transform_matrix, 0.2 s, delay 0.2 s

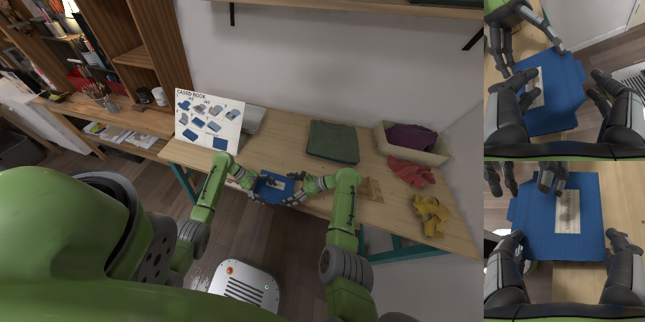R 523 -61 38, -1 67 -74, 100 2 1, 126, tips 19 -71 147, 18 72 146, -18 73 146, -18 -73 146. L 459 34 56, 0 -81 -59, -92 23 -32, 80, tips 18 48 147, 18 -48 147, -18 -48 147, -18 47 147. Base. Camera 102 25 736, 57 21 -79, 34 -94 0
right matrix: -0.020 1.000 -0.010 0.523 0.741 0.022 0.672 -0.061 0.672 0.006 -0.741 0.038; gripper: 0.126; thumb: 0.019 -0.071 0.147; index: 0.018 0.072 0.146; middle: -0.018 0.073 0.146; ring: -0.018 -0.073 0.146
left matrix: -0.391 -0.920 0.003 0.459 -0.541 0.227 -0.810 0.034 0.745 -0.319 -0.586 0.056; gripper: 0.080; thumb: 0.018 0.048 0.147; index: 0.018 -0.048 0.147; middle: -0.018 -0.048 0.147; ring: -0.018 0.047 0.147
base: 0.000 0.000 0.000

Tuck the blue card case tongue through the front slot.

right matrix: -0.014 1.000 -0.015 0.523 0.741 0.020 0.672 -0.060 0.672 -0.002 -0.741 0.036; middle: -0.018 0.048 0.152; ring: -0.018 -0.054 0.151
left matrix: -0.441 -0.896 0.047 0.475 -0.653 0.284 -0.702 0.030 0.616 -0.341 -0.710 0.054; gripper: 0.081; middle: -0.018 -0.049 0.147; ring: -0.018 0.048 0.147
